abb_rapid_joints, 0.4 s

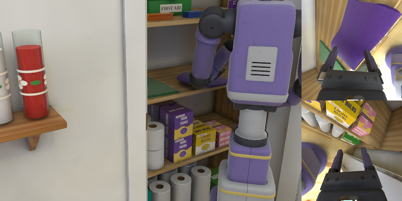R joints 17 10 -61 63 -5 -22 -13, 323 26 730, 54 41 -74, 84 -24 48, 46. L joints 17 13 -28 117 -23 -105 -12, 374 169 958, 52 44 -73, -32 -70 -64, 67. Torso joints 436. Camera -1143 120 1357, 92 20 -34, 22 -98 0
T_ROB_R: MoveAbsJ [16.7,10.3,-60.8,62.6,-5.2,-22.0,-12.9], vmax, fine, tool0;
T_ROB_R: g_MoveTo 46.5;
T_ROB_L: MoveAbsJ [16.7,12.5,-28.0,116.8,-22.9,-104.6,-12.1], vmax, fine, tool0;
T_ROB_L: g_MoveTo 66.9;
Set_torso [436.3];

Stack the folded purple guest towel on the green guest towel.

T_ROB_R: MoveAbsJ [16.6,10.2,-60.7,62.2,-5.5,-21.5,-12.8], vmax, fine, tool0;
T_ROB_L: MoveAbsJ [24.2,5.7,-38.5,99.5,-26.0,-104.2,-16.8], vmax, fine, tool0;
